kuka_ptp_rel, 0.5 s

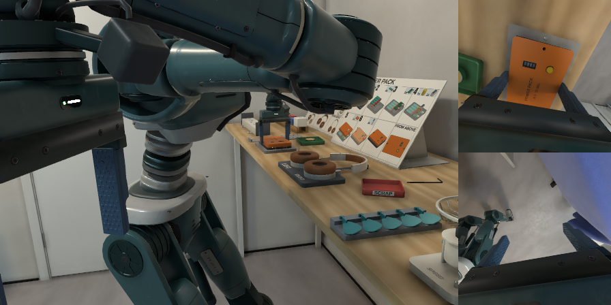R joints 88 18 73 113 85 107 48, 163 -573 1074, 0 0 -100, 0 -100 0, 110. L joints 84 124 -108 90 94 -68 -99, 108 671 886, 0 0 -100, -89 -45 0, 97. Torso joints 421. Base. Camera 340 -756 1200, -28 93 -24, 96 28 -4

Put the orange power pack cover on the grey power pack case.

R: PTP_REL {A1 0.06, A2 -0.28, A3 -0.36, A4 0.31, A5 -0.23, A6 0.14, A7 -0.07}
L: PTP_REL {A1 0.54, A2 -0.93, A3 -1.99, A4 -1.17, A5 0.31, A6 1.43, A7 -0.36}
L: GRIP(87.2)
